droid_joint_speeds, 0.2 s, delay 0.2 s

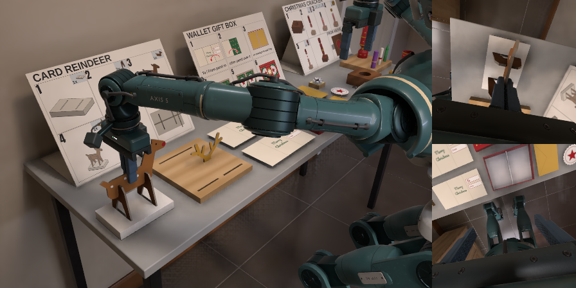R joints 114 17 -66 106 -57 111 -79, 287 -26 278, 0 0 -100, 0 -100 0, 110. L joints -25 111 11 63 114 -85 73, 386 647 107, 0 0 -100, 100 9 0, 3. Torso joints 244. Base. Camera -265 964 615, 65 -56 -52, -65 -76 1

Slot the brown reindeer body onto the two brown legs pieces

[0.00, 0.00, 0.00, -0.01, 0.00, 0.00, 0.00, 0.00, -0.02, 0.00, 0.00, 0.00, 0.00, 0.01, -0.01, 1.00, 0.000, 0.000, 0.000, 0.00]
